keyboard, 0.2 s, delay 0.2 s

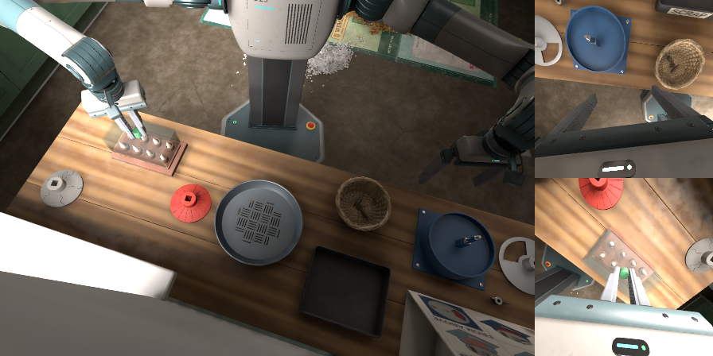R -340 737 461, 0 100 0, -96 0 -28, 21. L 470 692 307, 0 100 0, -100 0 4, 128. Base. Camera 851, 2 91 40, 100 -2 0

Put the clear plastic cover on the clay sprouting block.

R> f2 s1 x10
